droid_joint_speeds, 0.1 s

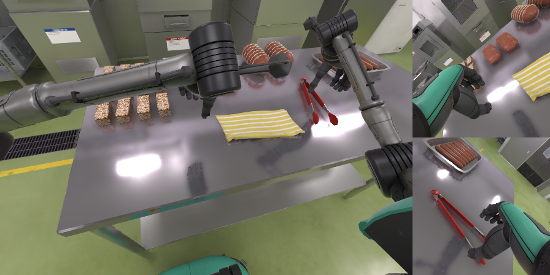R joints 46 47 -9 85 6 -110 74, 526 -552 98, 5 -5 -100, 3 -100 5, 77, tips 15 1 124, 21 92 126, 4 92 125, -13 93 122, -27 93 108. L joints 90 8 -79 109 37 -102 85, 459 -111 156, 19 -2 -98, -98 6 -19, 42, tips 15 -18 124, 21 -75 126, 4 -75 126, -13 -75 121, -27 -78 110. Torso joints 229. Camera 141 -23 426, 61 -20 -77, -27 -96 4

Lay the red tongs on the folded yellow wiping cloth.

[0.59, -0.29, -0.20, -1.01, -0.30, -0.03, 0.32, 0.20, 0.000, 0.000, 0.000, 0.000, 0.000, 0.000, 0.000, 0.000, 0.000, 0.000, 0.000, 0.000, 0.000, 0.000, 0.000, 0.08, 0.26, 0.02, 0.15, 0.14, 0.08, -0.04, 0.57, 0.000, 0.000, 0.000, 0.000, 0.000, 0.000, 0.000, 0.000, 0.000, 0.000, 0.000, 0.000, 0.000, 0.000, 0.000, 0.012]
